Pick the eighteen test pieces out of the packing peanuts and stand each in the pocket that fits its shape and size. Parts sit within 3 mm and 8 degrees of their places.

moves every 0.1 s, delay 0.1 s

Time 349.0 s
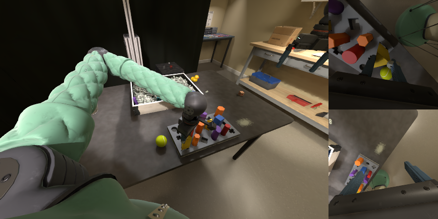C543 R647551375497600499593502463110e678550261 L524618324501600501432501426040e420547389 E524542

L499504499
L499504499
L498503499
L498503499
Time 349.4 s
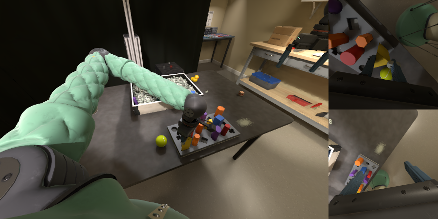C543 R647551375497600499593502463110e678550261 L524620324501600502432502426040e421548389 E524542

L498504499
L499504499
L499504500
L499504500
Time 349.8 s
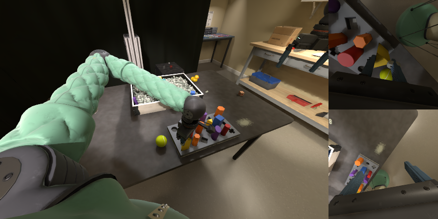C543 R647551375497600499593502463110e678550261 L524622324501600502432502426040e421550389 E524542

L498504499
L498503499
L499503500
L499502500500500501500
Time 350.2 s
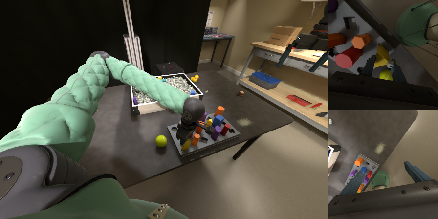C543 R647551375497600499593502463110e678550261 L524624324501600502432502427040e420551389 E524542

L499501499500500501514
L499500499500500500508
hold
hold
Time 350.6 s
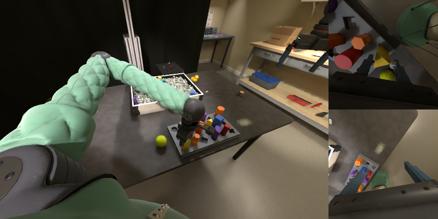C543 R647551375497600499593502463110e678550261 L524625324501600502432502427051e421552389 E524542

hold
hold
hold
hold
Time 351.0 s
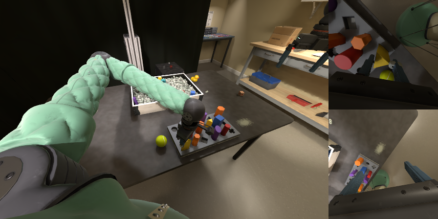C543 R647551375497600499593502463110e678550261 L524625324501600502432502427048e421552389 E524542

hold
hold
hold
hold
hold
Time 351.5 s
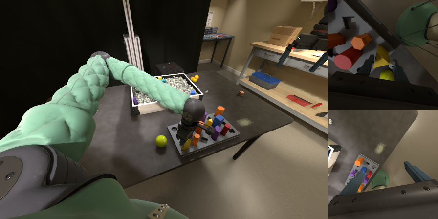C543 R647551375497600499593502463110e678550261 L524625324501600502432502427048e421552389 E524542

hold
hold
hold
hold
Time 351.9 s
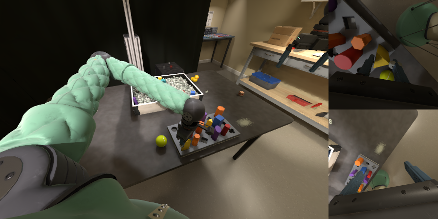C543 R647551375497600499593502463110e678550261 L524625324501600502432502427048e421552389 E524542

hold
hold
hold
hold
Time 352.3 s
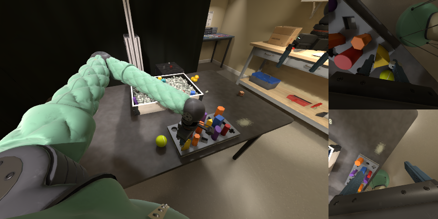C543 R647551375497600499593502463110e678550261 L524625324501600502432502427048e421552389 E524542

hold
hold
hold
hold
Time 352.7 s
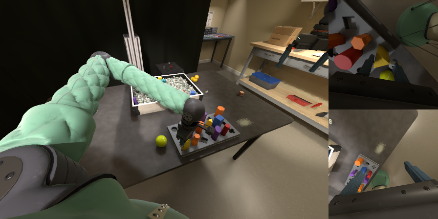C543 R647551375497600499593502463110e678550261 L524625324501600502432502427048e421552389 E524542

hold
L499497499
L499491500
L499482502
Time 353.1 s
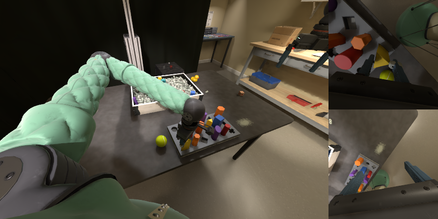C543 R647551375497600499593502463110e678550261 L524625324501600502432502427048e421552389 E524542

L501470509
L505462519500499500500e489476497
L509471535500498500500
L513485548500496500500
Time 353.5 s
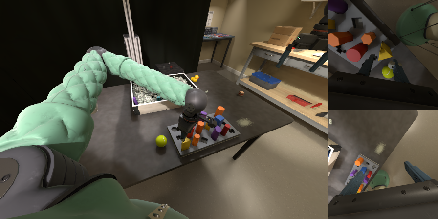C543 R647551375497600499593502463110e678549261 L525614328501600502432502426048e418545388 E524542

L514497553500494500500
L514501554500493500500e497503499
L514502552500492500500
L515501552501491499500
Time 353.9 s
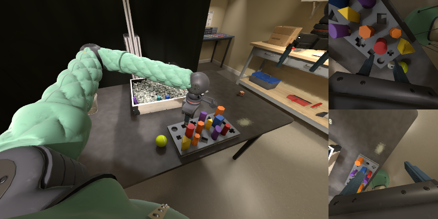C543 R647550375497600499593502463110e678549261 L531611349500600501438501421048e414543387 E524542

L515501552501491499500
L513501552501491500500e509504502
L513501553500490500500e511504503
L513501552500490499500e511504503
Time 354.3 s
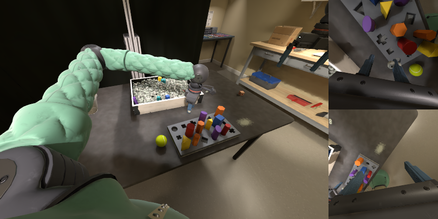C543 R647550375497600499593502463110e678549261 L538611371500600501449501414048e415543387 E524542

L514501552501491499500
L514503551501491500500
L515502552501491500500
L515504552501491499500e525508505
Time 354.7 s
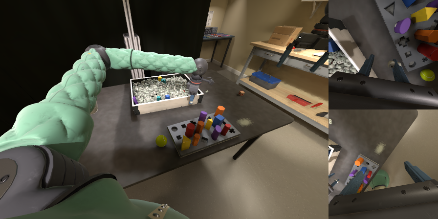C543 R647550375497600499593502463110e678549261 L544613393500600501461501408048e420545388 E524542

L515504553501492499500e528506505
L515502551501494500500e529504504
L513502551501495500500e531509504
L512501547e529509503
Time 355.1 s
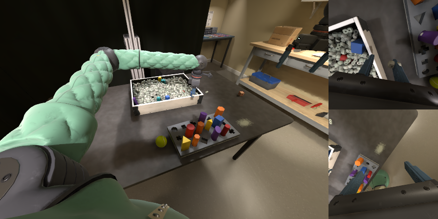C543 R646551375497600499593502463110e678550261 L551615415500600501472501404048e428547389 E524542

L509500536e525506502
L506500523
L503499510
hold
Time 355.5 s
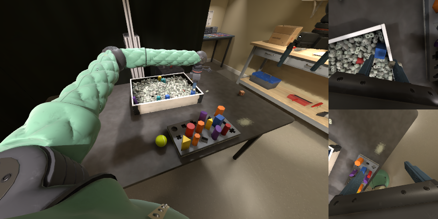C543 R646550374497600499593502463110e678549261 L555615430500600501474501403048e436547390 E524542

hold
hold
L499499500
hold
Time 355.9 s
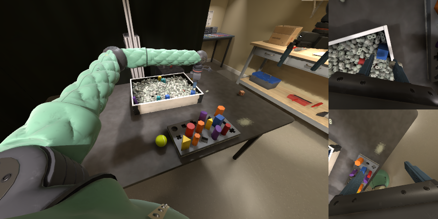C543 R646550374497600499593502463110e678549261 L555615431500600502474502403048e437547390 E524542

hold
hold
hold
hold
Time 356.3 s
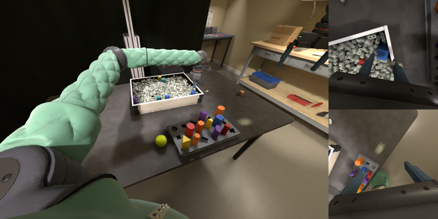C543 R646550374497600499593502463110e678549261 L555615431500600502474502403048e437547390 E524542

hold
L499498499500499500500
hold
hold
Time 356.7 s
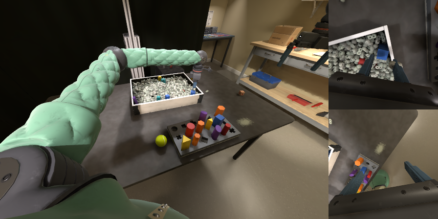C543 R646550374497600499593502463110e678549261 L555615431500600502474502403048e437547390 E524542

hold
L499503501
L499508501
L499516501
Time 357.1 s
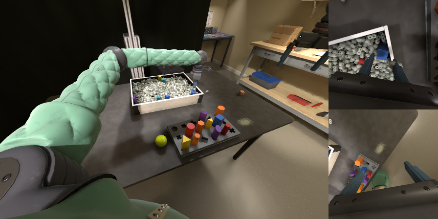C543 R646550374497600499593502463110e678549261 L555615431500600502475502403048e437547390 E524542

L499520501
L499518501
L499510500
L499504499500499499500
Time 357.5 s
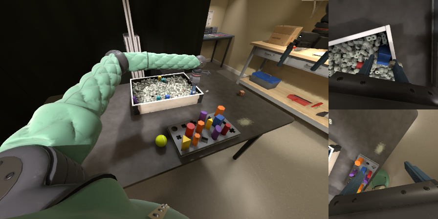C543 R646550374497600499593502463110e678549261 L556623432500600501475501403048e438551390 E524542

hold
hold
L499498499500500500473
hold
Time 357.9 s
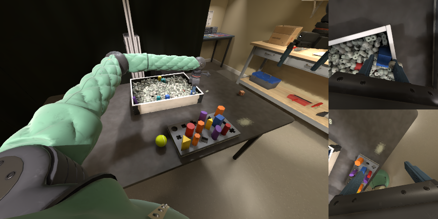C543 R646550374497600499593502463110e678549261 L556624432501600501476502403048e437552390 E524542

hold
hold
hold
hold
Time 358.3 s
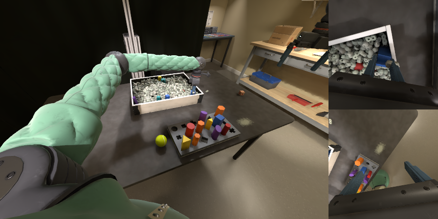C543 R646550374497600499593502463110e678549261 L556624432500600501476501403033e437552390 E524542

hold
hold
hold
hold
